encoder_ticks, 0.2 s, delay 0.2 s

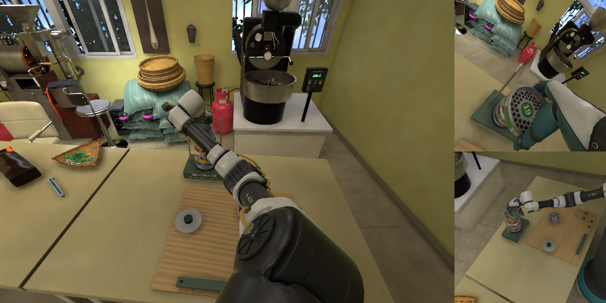R joints 33 47 74 9 -86 49, 477 -655 283, 2 -5 -100, 40 -92 6, 96, tips 14 -14 122, 21 113 120, 4 108 125, -13 106 122, -28 104 103. Torso joints 453. Base. Head -62 38. Camera 32 -82 748, 37 -69 -63, -88 -47 0
2427,2577,2895,2149,1066,2605,96,14,-14,122,21,113,120,4,108,125,-13,106,122,-28,104,103,453,0,0,2048,1345,2486

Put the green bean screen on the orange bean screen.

2545,2543,2679,2082,1196,2531,94,13,-3,125,21,107,122,5,97,127,-13,106,122,-28,104,103,453,0,0,2048,1347,2485
